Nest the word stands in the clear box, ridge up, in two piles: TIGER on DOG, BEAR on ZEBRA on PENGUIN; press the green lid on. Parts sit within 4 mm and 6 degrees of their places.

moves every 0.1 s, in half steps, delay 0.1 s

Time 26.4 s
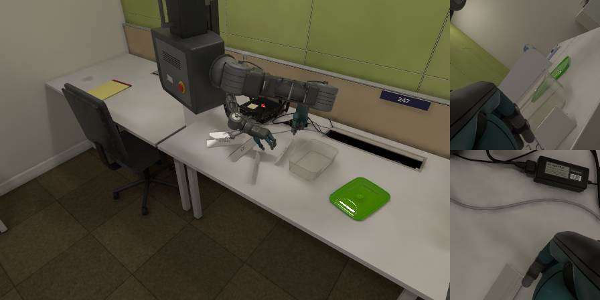C539 R578719557461567437535574557022t515521625i515572625m506544574r490540566e581633490 L545725534557581490435553555048t515502625i521440625m504439626r490467568e480661634

R502556516500496500500 L483500478500496500500e479528485
R502554508500498500500 L492500486e489516491
R498544499 L496500493e496508495
R491526482 Le500502500
R483506470
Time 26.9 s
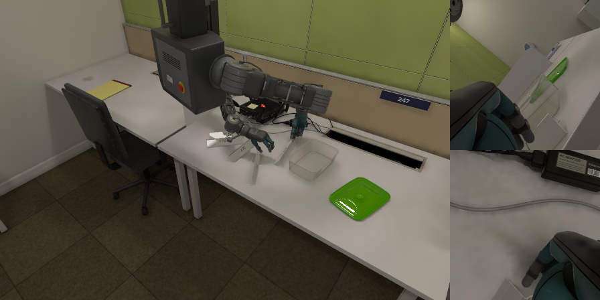C539 R578730559462567436534575557022t515521625i515572625m506544574r490540566e580638495 L542725531558581491434553554048t515502625i521440625m504439626r490467568e477665632

R480488466
R483470471
R491454482
R495446489
R496446493e508470483
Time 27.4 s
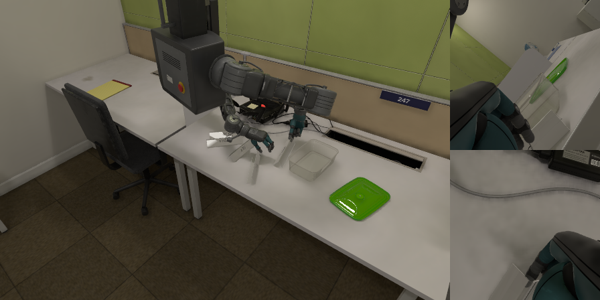C539 R574722552462567436534574558022t515521625i515572625m506544574r490540566e581634486 L542725531558581491434553554048t515502625i521440625m504439626r490467568e477665632

R496454493
R497472497
R499490498 L500500500
Ri499500500
hold
hold
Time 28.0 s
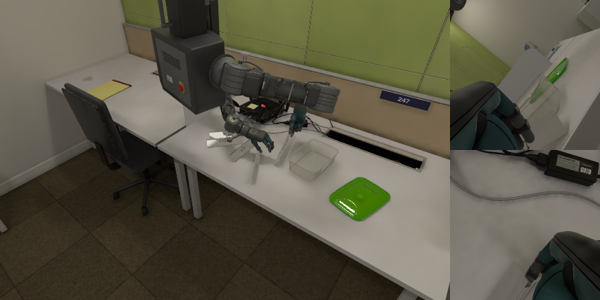C539 R574716551462567436534574557022t515521625i515573625m506544574r490540566e582631484 L542725531558581491434553554048t515502625i521440625m504439626r490467568e477665632

Ri500499500 L523494500e497506497
L546488499502498499500e497510490
L571482501502496499500e514500484
L582480502502496499500e531488479
L582496504501496498500e533488476
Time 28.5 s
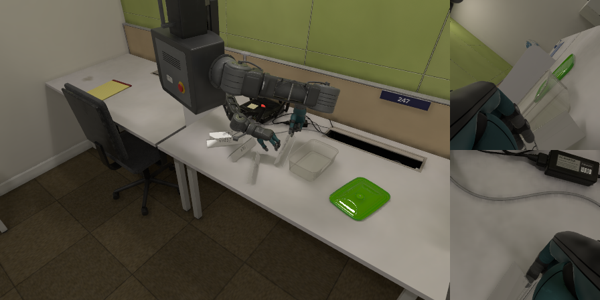C539 R574716551462567436534574557022t515521625i515572625m506544574r490540566e582631484 L552723531558581492434552553048t515502625i521440625m504439626r490467568e478666631

R500500500 L572516504
L551530502
L534530501
L516520499
Ri500499500
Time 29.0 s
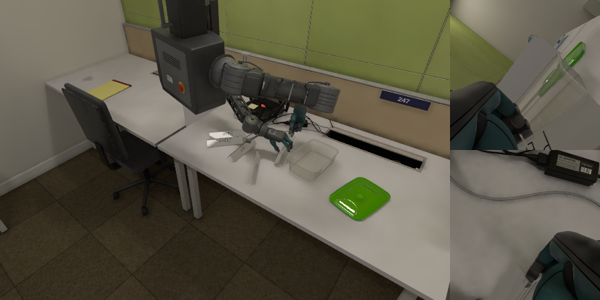C539 R574716551462567436534574557022t515521625i515572625m506544574r490540566e582631484 L567727532559581494433553553048t515502625i521439625m504439625r490467568e483666623

hold
hold
Lt500495500i500506500m500509498
hold
Li500507499
Lt500497500i500505499m501506499
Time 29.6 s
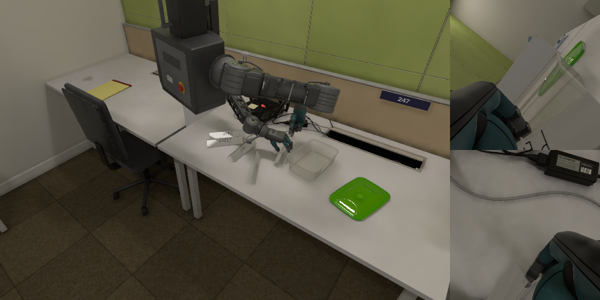C539 R574716551462567436534574557022t515521625i515572626m506544574r490540566e582631484 L567727532559581494433553553039t515499624i521445625m504445625r490467568e483666623

L501500502t500495499i500505498m501508497
Lt499495500i499507498m501509496
Lt499494500i499508496m501509494
Lt499493500i499509496
Lt499494501
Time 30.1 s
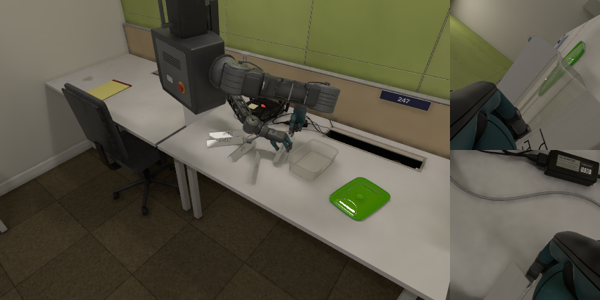C539 R574716551462567436534574557022t515521625i515572626m506544574r490540566e582631484 L567727532559581494433553553033t515497624i521449623m505449623r490467568e483666623

hold
hold
hold
hold
R511504518
R524506539
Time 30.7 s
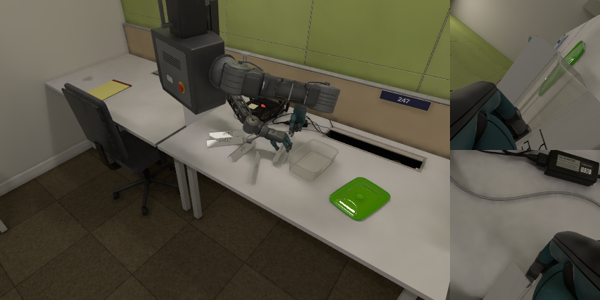C539 R574716551462567436534574557022t515521625i515572626m506544574r490540566e582631485 L567727532559581494433553553036t514500624i521450623m506449623r490467568e483666623

R538498566
R546482582
R546464582
R541450569i500501500 L500496500
R524446541i500501500e501472533 L500480500493500504500
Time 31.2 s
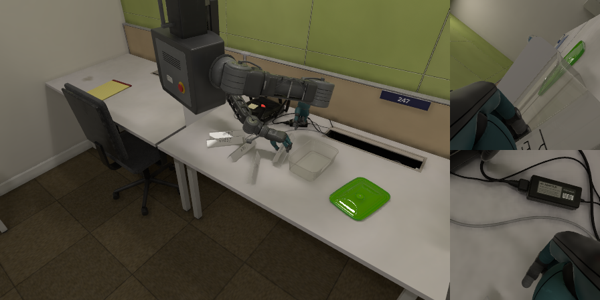C539 R584712568462567436534575557022t515521625i515572626m506544574r490540566e581631502 L567727532559581494433553553036t514500624i521450623m506449623r490467568e483666623

R509450516i500500499 L502458501486500508500
R501468502i500499500 L505432505477502513500e509466539
R499486498 L506418507473502514500e511456545
L504414507475502513500
R500500500 L504416505479502512500
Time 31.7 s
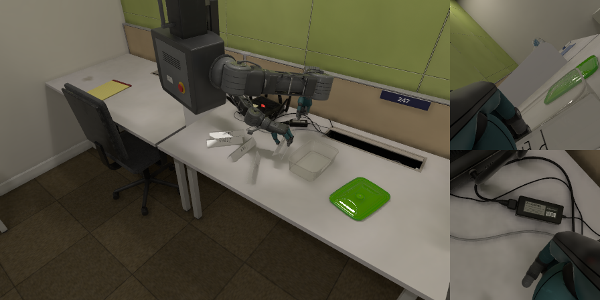C539 R586704572462567436534574557022t515521625i515572625m506544574r490540566e582627503 L567714533551583480429554545036t514500624i521450623m506449623r490467568e485658632

L502430501
L502446501
L500472500
hold
hold
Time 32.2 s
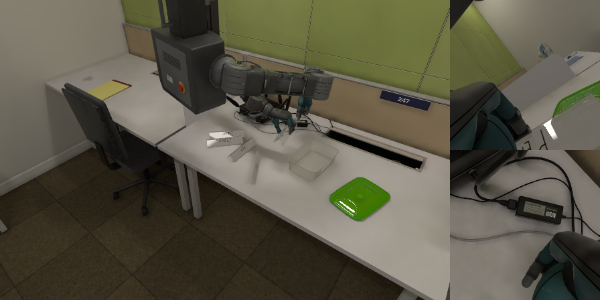C539 R586704572462567436534574557022t515521625i515572626m506544574r490540566e582628503 L567700533547584474427554542036t514500624i521450623m506449623r490467568e487652636

hold
B499500497
B495499490
B489497478
B483495466
B477493454
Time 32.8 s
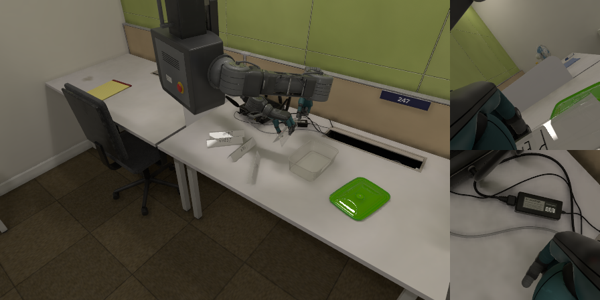C539 R585704565460567438536574556022t515521625i515572626m506544574r490540566e577628494 L565700527547584472429554545036t514500624i521450623m506449623r490467568e490652631

B472491443
B468489434
L497500497 B465486427
Le504494501 B462482422
B461479418
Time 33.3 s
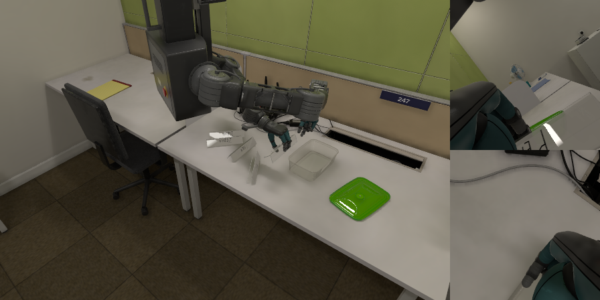C539 R579704525447567448548574547022t515521625i515572626m506544574r490540566e554628454 L551701492539584463440554559035t514500624i521450623m506449623r490467568e500652608

B461477415
B462475415
B464472416
B468471420
B472472425
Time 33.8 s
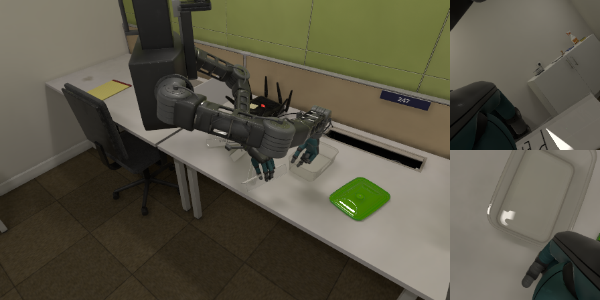C539 R559704469434567465559574531022t515521625i515572626m506544574r490540566e516628408 L523701446527584453460554574035t514500624i521450623m506449623r490467568e509652571

B476474432
B480477441
B485480451
B490484462
B493489473
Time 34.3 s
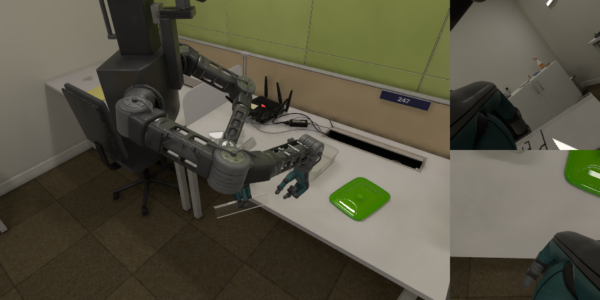C539 R539704431428567480564574518022t515521625i515572626m506544574r490540566e487628382 L498701415516584448476554581035t514500624i521450623m506449623r490467568e512652544

B496494486
L499500504501500502500
hold
L504498501
hold
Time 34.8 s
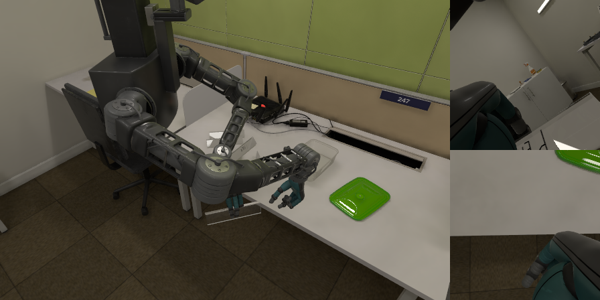C539 R535704425428567482565574516022t515521625i515572626m506544574r490540566e483628380 L494700411514584448479554581035t514500624i521450623m506449623r490467568e512651540

hold
hold
hold
hold
L512492519500498500500
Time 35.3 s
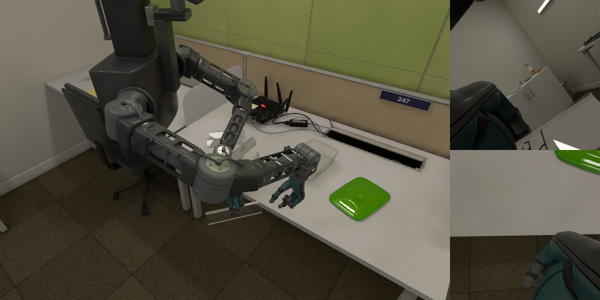C539 R535704425428567482565574516022t515521625i515572626m506544574r490540566e483628379 L494700411514584448479554581035t514500624i521450623m506449623r490467568e512652540

L527484542
L546474572502496501500
L554468588502494501500e519458588
L562462599501492502500e517448601
L565462604501492502500e507444606
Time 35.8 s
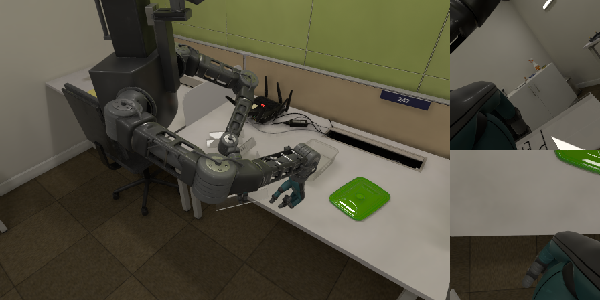C539 R535704425428567482565574516022t515521625i515572626m506544574r490540566e483628379 L505694428515585449475553581035t514500624i521450623m506449623r490467568e516644558

L568462607502492501500
L568462605502492501500
L570464605502492501500
L570466605502492501500e472442598
L571468604501490502500e466440593
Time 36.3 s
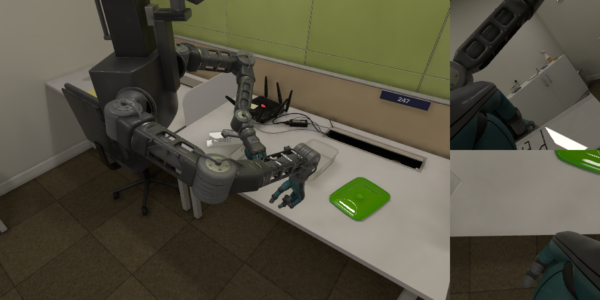C539 R535704425428567482565574516022t515521625i515572626m506544574r490540566e483628379 L522685455518586452469552580035t514500624i521450623m506449623r490467568e512630585

L573470604501490502500
L575472603502490501500
L579476602502490501500
L582480599502490501500
L586486598502488501500
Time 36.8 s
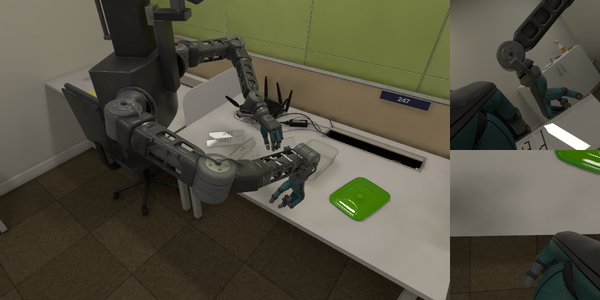C539 R535704425428567482565574516022t515521625i515572626m506544574r490540566e483628379 L540679478521586454463550578035t514500624i521450623m506449623r490467568e504620601

L589492593502488501500
L594504590502486501500
L600518580502486501500
L605530568502484501500
L604546551502484499500
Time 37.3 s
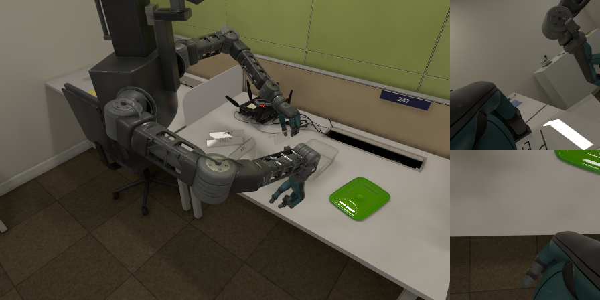C539 R535704425428567482565574516022t515521625i515572626m506544574r490540566e483628379 L563680500525588459454548574035t514500624i521450623m506449623r490467568e497614608

L604560535502482499500
L601576519502482499500
L597582504502482499500
L590584493502484499500
L577580486502486499500
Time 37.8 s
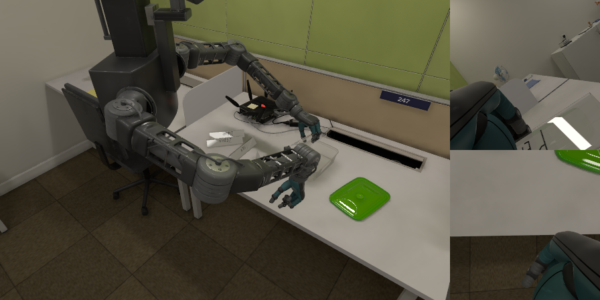C539 R535704425428567482565574516022t515521625i515572626m506544574r490540566e483628379 L589697506530588464443547567035t514500624i521450623m506449623r490467568e504626599

L560566485501488498500
L542548488501490498500
L523526493
hold
hold
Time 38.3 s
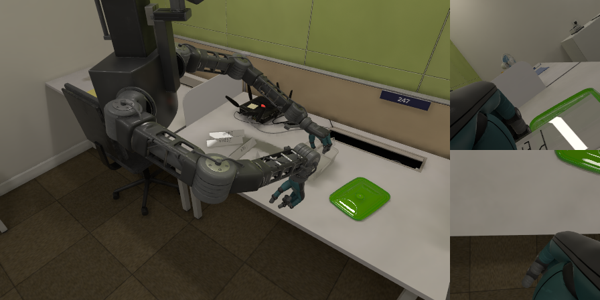C539 R535704425428567482565574516022t515521625i515572626m506544574r490540566e483628379 L601710504533588466438547563035t514500624i521450623m506449623r490467568e509639586

hold
hold
L492526502495496495500
L488552508491494490500
L486580510493494491500
L495576505
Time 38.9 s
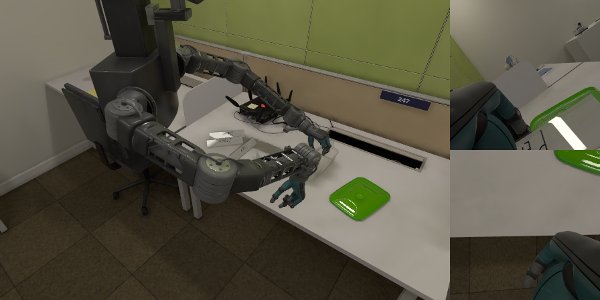C539 R535704425428567482565574516022t515521625i515572626m506544574r490540566e483628379 L600716504537586464439552560035t514500624i521450623m506450623r490467568e502652585

L504564499
L504544499
L500524500
hold
hold
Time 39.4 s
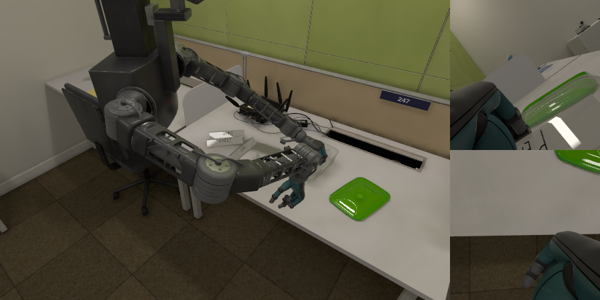C539 R535704425428567482565574516022t515521625i515572626m506544574r490540566e483628379 L600729505538585464439553559035t514500624i521450623m506450623r490467568e500659579

hold
hold
Lt502509499i500493501m501492502
Lt503514498i500494501m501492501
Lt504516497i499494500m501493500
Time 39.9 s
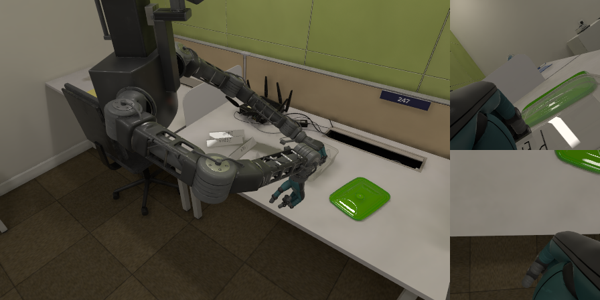C539 R535704425428567482565574516022t515521625i515572626m506544574r490540566e483628379 L600728505539585464439553559042t515504624i521448623m506447623r490467568e500659579

Lt501510498i500493501m500494501
Lt499503499i500496501m500498501
Lt497496501i501498501
Lt495496500
Lm500501500
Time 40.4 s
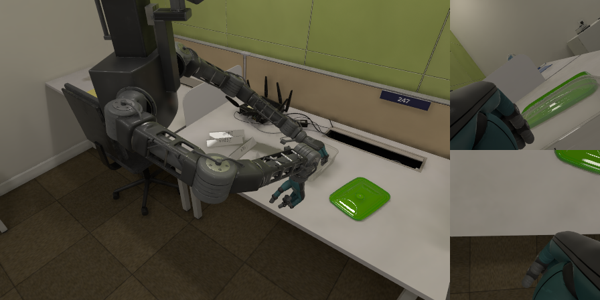C539 R535704425428567482565574516022t515521625i515572626m506544574r490540566e483628379 L600728505538585464438552559058t516513623i521441625m507440624r490467568e500659579

Lt499499500
Lt502499500
Lt505498501
Lt506498501
L499502498t507498501
L496496501498500501500t505497500
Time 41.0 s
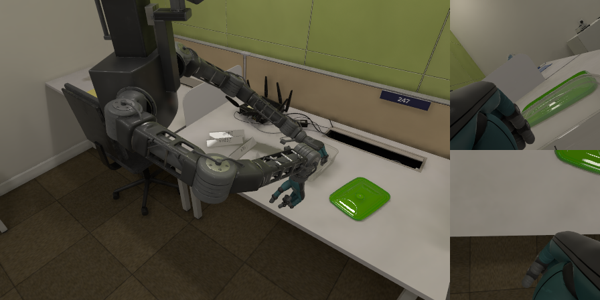C539 R535704425428567482565574516022t515521625i515572626m506544574r490540566e483628379 L600728505538585464439552559053t517508624i521441625m507441624r490467568e500659579

L491482507t502497500
L486462516t496497500m499500500
L483440521t492498500i500499500m499499500
L481426522t492499500m498499501
L481418520i500499501
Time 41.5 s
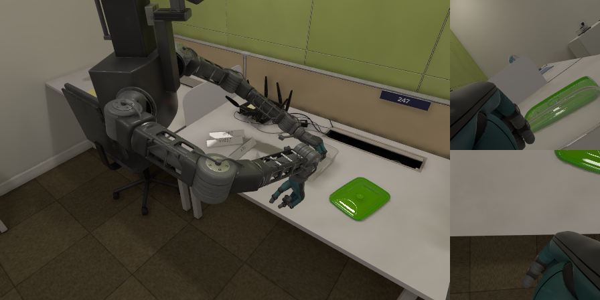C539 R535704425428567482565574516022t515521625i515572626m506544574r490540566e483628379 L597720508538585464438553559049t515504624i521441625m506441624r490467568e499652590

L482424518i500499501m499499501
L487440514
L492462509
L497482503
hold
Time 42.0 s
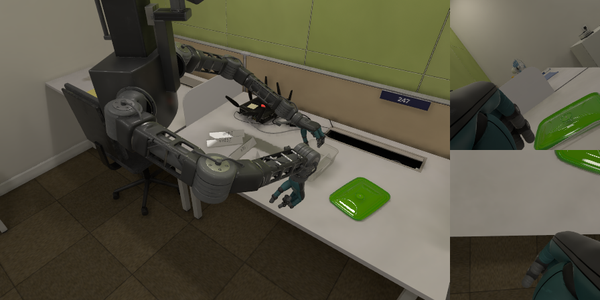C539 R535704425428567482565574516022t515521625i515572626m506544574r490540566e483628379 L594705511538585464439553559050t512504624i521439626m504439625r490467568e498643598

hold
hold
Li500497500
Lt500502500i499486502m500507494
Lt502505500i497471502m501518475r500498499
Lt503507500i496462499m502517459r500496500
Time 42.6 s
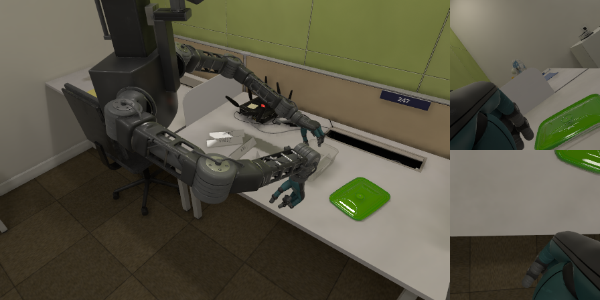C539 R535704425428567482565574516022t515521625i515572626m506544574r490540566e483628379 L594704511538585464439553559055t512507624i520425628m505449617r490467567e498642598

Lt503506499i495471496m502508460r500495501
Li497483496m501501477r500495500
Li498494498
Lm500499496r500498499
hold
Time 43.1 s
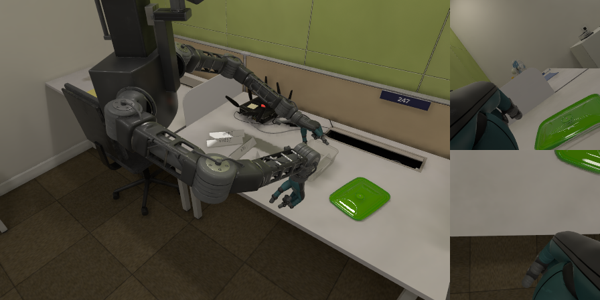C539 R535704425428567482565574516022t515521625i515572626m506544574r490540566e483628379 L594705511538585464439553559071t515512623i515396624m506458577r490460567e498642598

hold
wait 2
L487496499509512495500t500483502i500511502
L472492498521526492500
L455488496532542487500t500485501i500513501
L445488497539552485500t500490500i500511500
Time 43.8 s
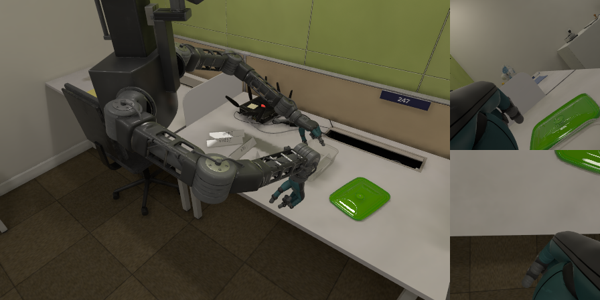C539 R535704425428567482565574516022t515521625i515572626m506544574r490540566e483628379 L589703511538587468452548573050t515496625i515407626m506456575r490460567e501634600

L434488496543560483500t500489500i500510500e527404501
L433488498544562485500t500487500i500510500e525404493
L431494499542566488500t500489500i500510500
L430496497540568488500t500491500i500510500
L430502495539570491500t500491500i500512500
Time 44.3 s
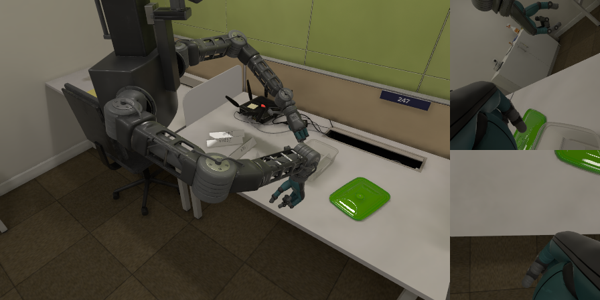C539 R535704425428567482565574516022t515521625i515572626m506544574r490540566e483627380 L572702511537591480505520598026t515480625i515423626m506456575r490460567e506613598

L428504496537570491500t500498499i500506499m500500499r500500499e515456479
L428510496535572492500t501486496i501516496m500500497r500500497e512478482
L426516496533572491500t500496499i500506499m500500499r500500499e507500490
L426520494531572491500t501487497i501513497m500500498r500500498e512508484
L426526494531572491500t499504502i499495502m500500502r500500502e513514482
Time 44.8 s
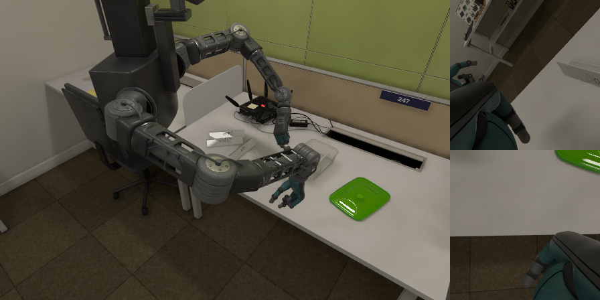C539 R535704425428567482565574516022t515521625i515572626m506544574r490540566e483627379 L554704510535592485561490578007t515469623i516438624m506456573r490460565e509608595

L426532496530572489500t500496499i500504499m500500501r499500500e518514474
L426536496532572487500t499507502i499492502m500500502r500500502e518516474
L428536496532572487500t500505501e522512467
L428540496534570486500r500500501e525514457
L430542497534566486500e529510448
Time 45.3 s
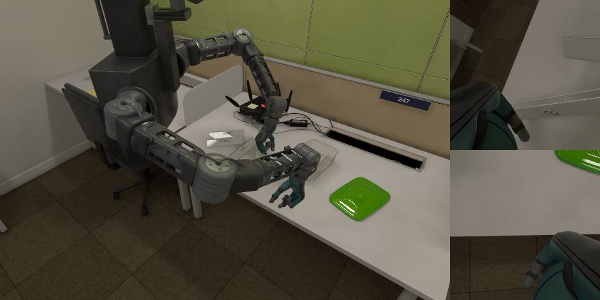C539 R535704425428567482565574516022t515521625i515572626m506544574r490540566e483628379 L536713510537592487591466523013t515473624i515433625m507456574r490460566e514611587

Re500502500 L432542496532562487500e525522449
L447534496526550490500e520520455
L462524496521536492500
L482514501511520495500
L494504500
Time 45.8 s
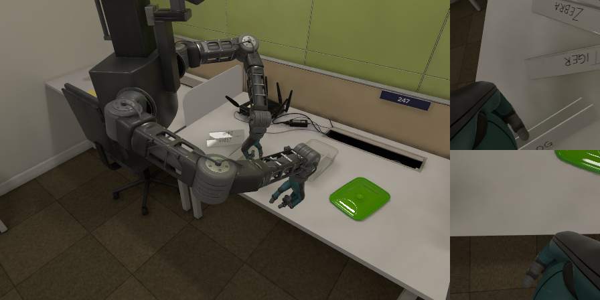C539 R535704425428567482565574516022t515521625i515572626m506544574r490540566e483628379 L524721509541591490588458480014t515474624i515433625m507456574r490460566e518614578

hold
hold
hold
L499518502e498520501
L497536505e494540508
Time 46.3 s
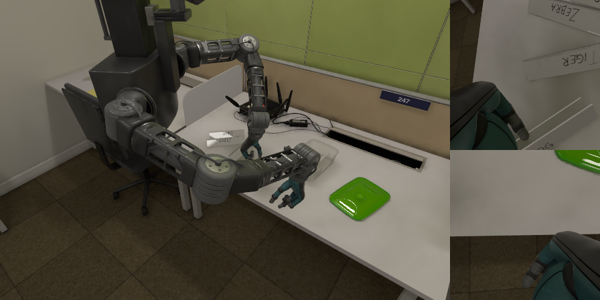C539 R535704425428567482565574516022t515521625i515572626m506544574r490540566e483628379 L524722509541591490588457479014t515474624i515433625m507456574r490460566e518615577

L497546505e496546499
L499540502
L500524500
hold
hold
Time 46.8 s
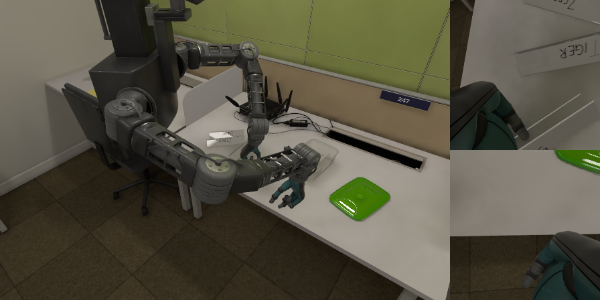C539 R535704425428567482565574516022t515521625i515572626m506544574r490540566e483628379 L523729510541591490588458479014t515474624i515433625m507456574r490460566e518622577

hold
Lt500494500i500505500
hold
Li500505500
Lt500496500i501505500
Lt500496500i501505500
